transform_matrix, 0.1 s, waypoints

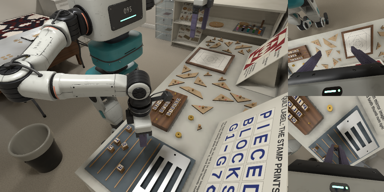R 463 -301 867, 0 0 -100, 74 -68 0, 18. L 339 340 1037, 0 0 -100, 0 100 0, 128. Base. Camera 691 -540 1387, -49 56 -67, 77 63 -4
right matrix: 0.676 0.737 -0.002 0.463 0.737 -0.676 -0.002 -0.301 -0.003 0.000 -1.000 0.867; gripper: 0.018
left matrix: -1.000 -0.001 0.000 0.339 -0.001 1.000 0.000 0.340 0.000 0.000 -1.000 1.037; gripper: 0.128
base: 0.000 0.000 0.000

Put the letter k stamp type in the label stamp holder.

right matrix: 0.588 0.809 -0.002 0.452 0.809 -0.588 -0.002 -0.254 -0.003 0.000 -1.000 0.866; gripper: 0.010
left matrix: -1.000 -0.002 0.000 0.339 -0.002 1.000 0.000 0.340 0.000 0.000 -1.000 1.037
base: -0.001 0.000 0.000
